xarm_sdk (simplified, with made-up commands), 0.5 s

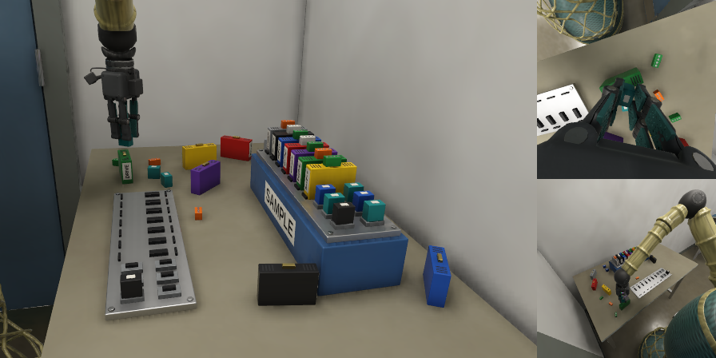R 477 183 120, 0 1 -100, 52 85 1, 19. Base. Camera 542 -950 435, 24 90 -37, 97 -24 5
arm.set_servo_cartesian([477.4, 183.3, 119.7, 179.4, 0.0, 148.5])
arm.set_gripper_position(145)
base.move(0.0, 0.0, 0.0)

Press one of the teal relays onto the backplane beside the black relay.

arm.set_servo_cartesian([496.1, 57.0, 121.7, 180.1, 0.0, 155.4])
arm.set_gripper_position(2)
